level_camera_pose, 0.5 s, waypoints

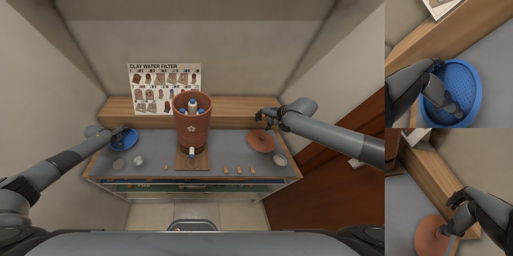R 375 509 458, 10 99 5, -27 -2 96, 52, tips 17 12 124, 27 81 125, 6 81 124, -13 41 66. L -441 692 480, 8 100 -4, 0 -4 -100, 96, tips 18 14 121, 31 -122 112, 6 -122 114, -19 -121 112. Base. Head 0 50. Camera 726, 0 77 64, 100 0 0
R594627365510599505473498596052t500500500i500500500m500500500r500500500 L390673370508600496500496400096t500500500i500500500m500500500r500500500 B500500500 E500500

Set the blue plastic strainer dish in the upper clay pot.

Lt504538473i502486490m500504503r497471475 E501500
